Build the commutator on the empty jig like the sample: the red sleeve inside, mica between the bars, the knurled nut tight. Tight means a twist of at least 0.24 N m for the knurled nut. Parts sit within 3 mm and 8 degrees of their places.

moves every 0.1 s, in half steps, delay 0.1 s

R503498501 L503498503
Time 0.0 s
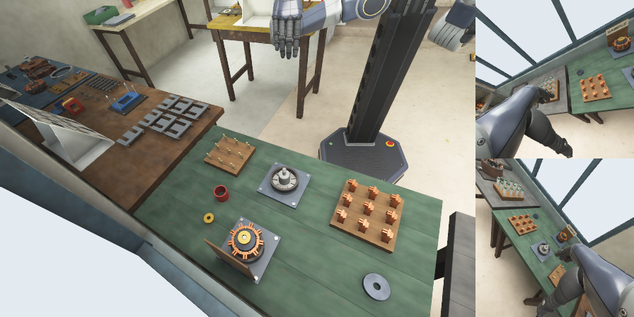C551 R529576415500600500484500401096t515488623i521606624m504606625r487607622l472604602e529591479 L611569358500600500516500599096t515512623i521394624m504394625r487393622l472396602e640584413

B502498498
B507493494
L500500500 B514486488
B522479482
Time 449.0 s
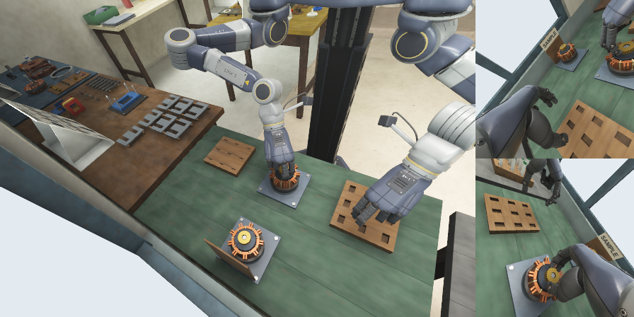C551 R514638347499600500514500401024t514527624i524566625m506567625r490543556l478542551e447566417 L559631307500600500584500554064t515493624i523414625m506414625r490460566l479461560e649610345

R501500502500504500500
R501500502500504500500e503496497
R500498500500506500500
R500498500500506500500
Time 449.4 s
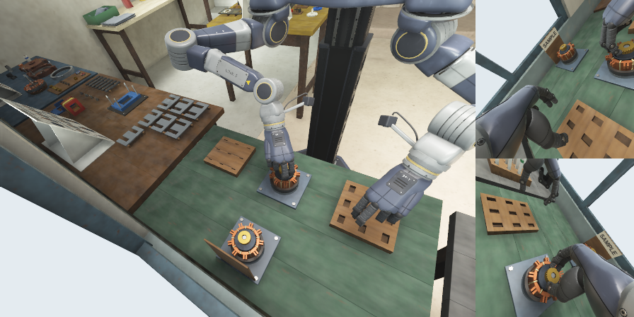C551 R514638347500600500510500401024t513527624i524566625m506567625r490543556l478542551e447566416 L559631307500600500584500554064t515493624i523414625m506414625r490460566l479461560e649610344

R500498500500504500500
R500498500500504500500t505527491m499489496
R500498500500506500500
R500498500500506500500
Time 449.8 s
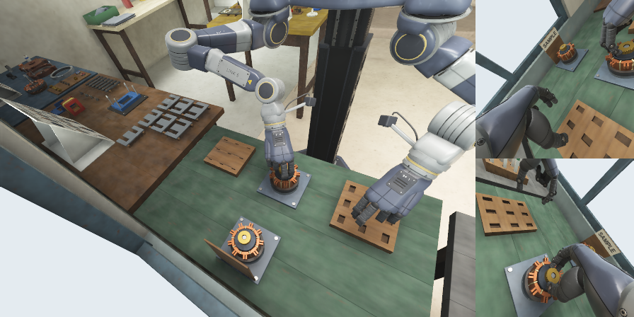C551 R514638347500600500507500400024t513527624i524566625m506567625r490543556l478542551e447567415 L559630307500600500584500554064t515493624i523414625m506414625r490460566l479461560e649610344

R500498500500506500500
R500498500500506500500
R500498500500506500500
R500498500500506500500
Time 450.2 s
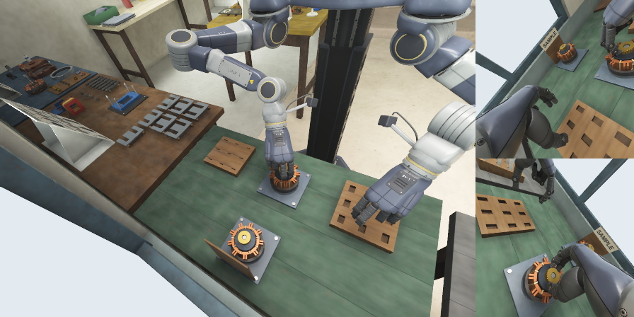C551 R514638347500600500503500400024t512527624i524566625m506567625r490543556l478542551e448567414 L559631307500600500584500554064t515493624i523414625m506414625r490460566l479461560e649610344

R498500501498506501500t507527491
R498500501498506501500
R500498500500506500500
R500498500500506500500t508527491
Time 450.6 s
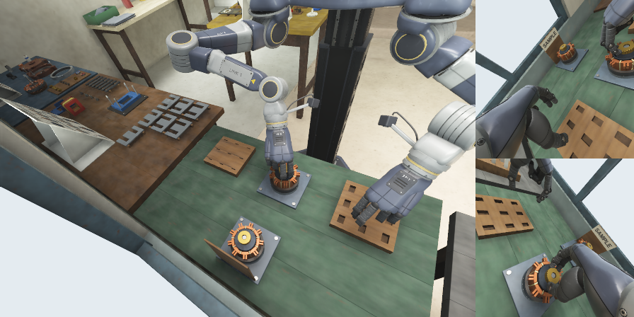C551 R514638347500600500499500400024t512527624i524566625m506567625r490543556l478542551e448568414 L559631307500600500584500554064t515493624i523414625m506414625r490460566l479461560e649610344

hold
R498498501500504500500
hold
Rt509527490
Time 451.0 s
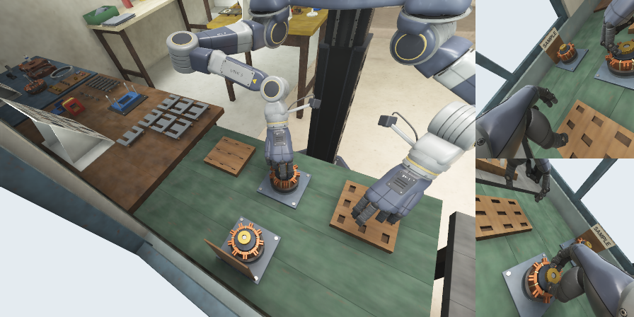C551 R514638347500600500496500400024t512527624i524565625m506567625r490543556l478542551e448568413 L559631307500600500584500554064t515493624i523414625m506414625r490460566l479461560e649610344

R498498501500504500500
hold
hold
Rt503526491m500488495
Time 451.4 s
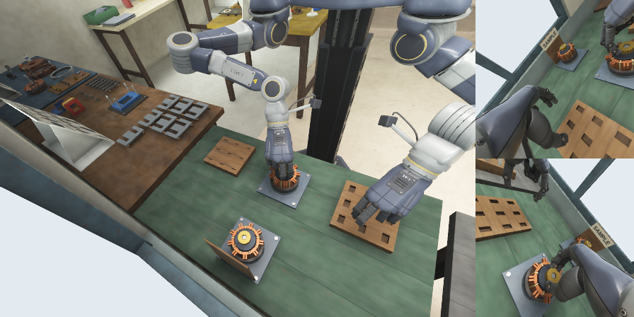C551 R514638347500600500494500400023t517528624i524565625m506567625r490543556l478542551e449568413 L560631307500600500584500554064t515493624i523414625m506414625r490460566l479461560e649610344

R498500501500504500500
hold
hold
R498500501500502500500
R498500501500504500500
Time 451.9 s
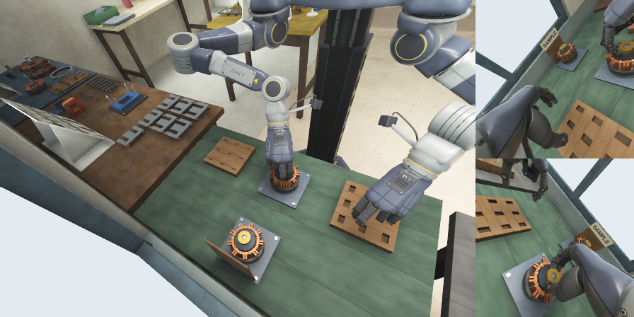C551 R514638347500600500493500400023t517528624i524565625m506567625r490543556l478542551e449568412 L560631307500600500584500554064t515493624i523414625m506414625r490460566l479461560e649610344

R498498501500506500500
R498498501500506500500
R496498502499506503500
R496498502499506503500
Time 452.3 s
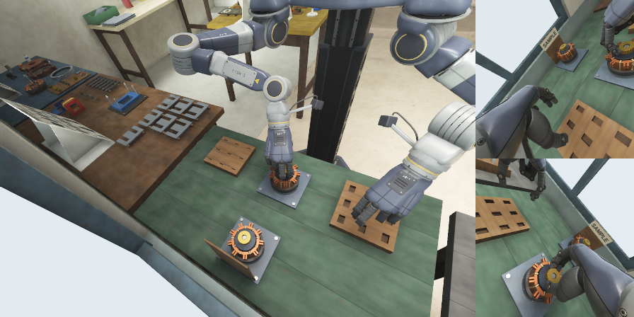C551 R514638347500600500490500401023t516528624i524565625m506567625r490543556l478542551e449569412 L560631307500600500584500554064t515493624i523414625m506414625r490460566l479461560e649610344

R498498501500506500500t503526491
R496498502500506500500
hold
R496498502500504500500
